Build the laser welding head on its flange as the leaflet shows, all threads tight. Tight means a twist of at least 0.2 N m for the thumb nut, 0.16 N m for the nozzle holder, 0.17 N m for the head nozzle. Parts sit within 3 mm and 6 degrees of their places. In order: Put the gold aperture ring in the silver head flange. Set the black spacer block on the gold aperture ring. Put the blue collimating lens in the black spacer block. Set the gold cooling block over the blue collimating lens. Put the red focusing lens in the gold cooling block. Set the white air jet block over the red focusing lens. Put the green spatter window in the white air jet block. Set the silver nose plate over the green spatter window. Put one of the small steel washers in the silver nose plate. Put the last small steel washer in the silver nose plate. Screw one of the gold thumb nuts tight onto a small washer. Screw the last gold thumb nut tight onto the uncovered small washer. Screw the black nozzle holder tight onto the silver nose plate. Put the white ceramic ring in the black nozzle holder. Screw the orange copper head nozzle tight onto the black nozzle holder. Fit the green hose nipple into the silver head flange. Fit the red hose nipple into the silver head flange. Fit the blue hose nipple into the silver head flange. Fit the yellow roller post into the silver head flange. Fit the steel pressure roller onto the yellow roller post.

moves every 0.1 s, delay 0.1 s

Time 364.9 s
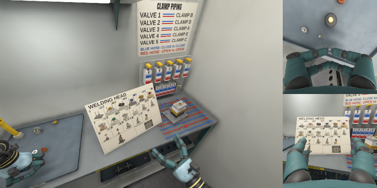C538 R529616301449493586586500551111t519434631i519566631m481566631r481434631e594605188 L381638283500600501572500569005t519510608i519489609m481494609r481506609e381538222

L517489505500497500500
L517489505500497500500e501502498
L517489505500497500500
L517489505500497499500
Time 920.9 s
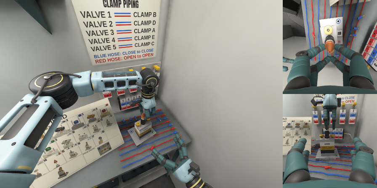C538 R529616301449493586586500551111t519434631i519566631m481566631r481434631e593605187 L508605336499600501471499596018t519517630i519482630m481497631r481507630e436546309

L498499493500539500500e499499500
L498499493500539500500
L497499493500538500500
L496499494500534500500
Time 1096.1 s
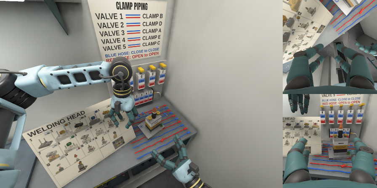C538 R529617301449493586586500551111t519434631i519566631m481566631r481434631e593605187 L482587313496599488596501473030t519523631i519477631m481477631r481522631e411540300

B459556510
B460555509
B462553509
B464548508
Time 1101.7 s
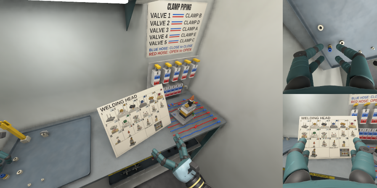C538 R529616301449493586586500551111t519434631i519566631m481566631r481434631e594605188 L339637286500599487600500498030t519523631i519477631m481477631r481522631e376561229

hold
hold
hold
hold
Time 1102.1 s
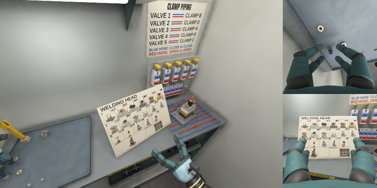C538 R529616301449493586586500551111t519434631i519566631m481566631r481434631e594605188 L339638286499599487600501498030t519523631i519477631m481477631r481522631e376561230

hold
hold
L502499500
L502499501
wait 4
L501500499
L502502498
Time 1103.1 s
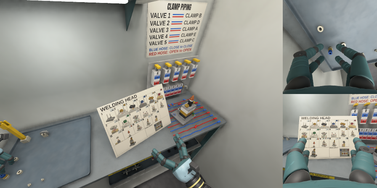C538 R529616301449493586586500551111t519434631i519566631m481566631r481434631e594605188 L339638286499599487600501498030t519523631i519477631m481477631r481522631e376561230

L502504497
L502506497i500501500
L501507497
L501507497
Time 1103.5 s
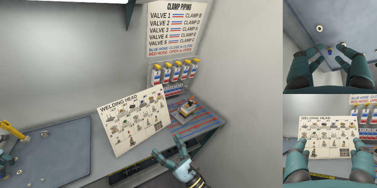C538 R529616301449493586586500551111t519434631i519566631m481566631r481434631e594605188 L339640285499599487600501498029t519523631i519477631m481477631r481522631e376561230

L501507497
L501507497t500499500i500501500m500501500r500499500
L501507498
L500507498
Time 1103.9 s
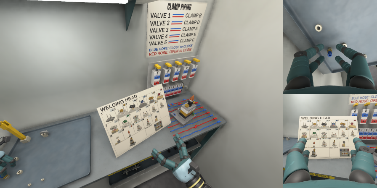C538 R529616301449493586586500551111t519434631i519566631m481566631r481434631e594605188 L339642284499599487600501498028t519522631i519478631m481478631r481522631e376561230

L500507498m500501500r500499500
L501507499t500499500
L501507499i500501500m500501500
L501506500
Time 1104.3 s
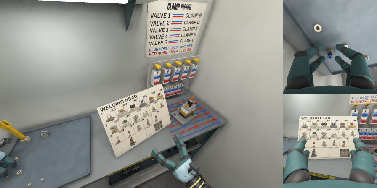C538 R529616301449493586586500551111t519434631i519566631m481566631r481434631e594605188 L339645284499599487600501498026t519521631i519479631m481479631r481521631e376561231

L501505501
L501503501
hold
hold
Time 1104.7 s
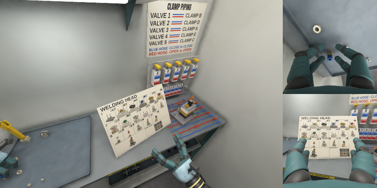C538 R529616301449493586586500551111t519434631i519566631m481566631r481434631e594605188 L339646284499599487600501498026t519521631i519479631m481479631r481521631e376561232

hold
Li500501500m500502500r500498500
L501500499t500496499i500506498m500507498r500492498
Lt500496500i500503500m500503500r500497500
Li500504499m500505499r500495499
Lt500501501i500498501m500499501r500501501
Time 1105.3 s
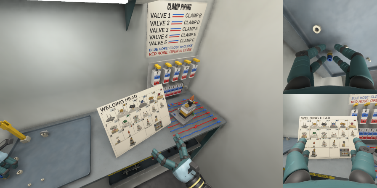C538 R529616301449493586586500551111t519434631i519566631m481566631r481434631e594605188 L339647284499599487600501498018t519517631i519483630m481484631r481516631e376561232

Lt500498499i500504499m500505499r500495499
Lt500495500i500503500m500504500r500496500
Lt500495500i500504500m500504500r500495500
Li500503501m500499501r500501501
Lt500496500i500503501r500501500
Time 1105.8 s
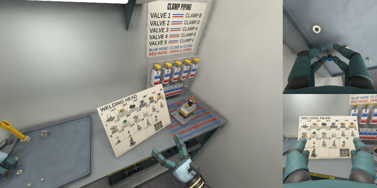C538 R529616301449493586586500551111t519434631i519566631m481566631r481434631e594605188 L339647284499599487600501498011t519513631i519486630m481486631r481514631e376561231

Lt500496500i500504501
Lt500496500i500504500m500499500
Lt500496500i500505500
Lt500496500i500505500
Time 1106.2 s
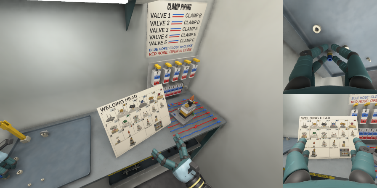C538 R529616301449493586586500551111t519434631i519566631m481566631r481434631e594605188 L339647284499599487600501498002t519509631i519491631m481485631r481515631e376561231

Lt500496500i500505500
Lt500498500i500503499m500505499r500496499
Lt500495498i500508496m500511497r500490497
Lt500498500i500503499m500505500r500495500
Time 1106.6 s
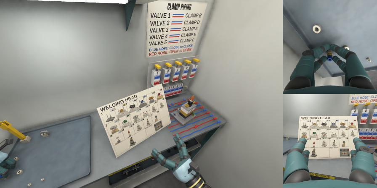C538 R529616301449493586586500551111t519434631i519566631m481566631r481434631e594605188 L339647284499599487600501498000t519506631i519493631m481486631r481514631e376561231

Lt500497499i500504498m500502499r500498499
Lt500494497i500509496m500507497r500493497
Lt500493497i500511495m500510496r500491496
Lm500509496
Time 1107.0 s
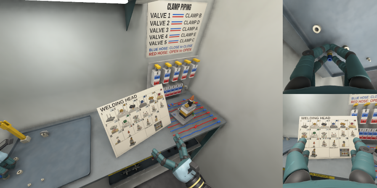C538 R529616301449493586586500551111t519434631i519566631m481566631r481434631e594605188 L339647284499599487600501498000t519505631i519494631m481487631r481513631e376561231

Lt500494497
L501499500
hold
hold
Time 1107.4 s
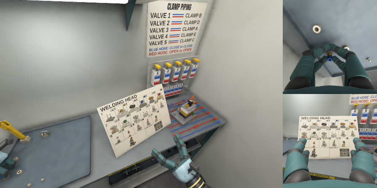C538 R529616301449493586586500551111t519434631i519566631m481566631r481434631e594605188 L339647284499599487600501498000t519505631i519494631m481488631r481513631e376561232

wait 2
L501498500
L501497500
L501496499
L501494499
L501493499
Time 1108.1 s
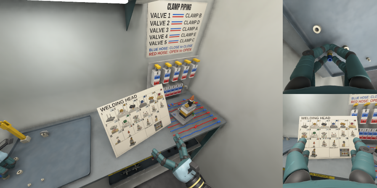C538 R529616301449493586586500551111t519434631i519566631m481566631r481434631e594605188 L339646284499599487600501498000t519505631i519494631m481488631r481513631e376561231

L501492499
L501491500
L501491500
L501491499
